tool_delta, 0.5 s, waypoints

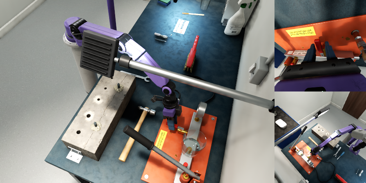R 169 924 468, 17 93 -33, 40 24 88, 33. Camera 983, 0 81 59, 100 0 0

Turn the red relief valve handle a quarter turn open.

R503497448500500495500
